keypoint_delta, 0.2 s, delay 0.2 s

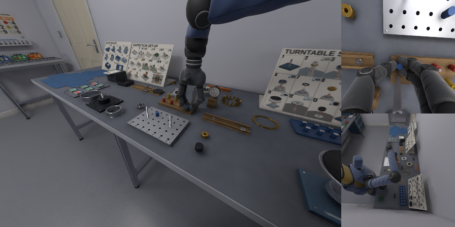R 89 277 472, 0 100 0, -84 0 55, 2, tips 0 -14 176, 15 10 178, -15 11 177. Base. Head -3 34. Camera 314, 0 56 83, 100 0 0

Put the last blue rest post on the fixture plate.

R499489500496501503504501498t500505498i500496499m500498499
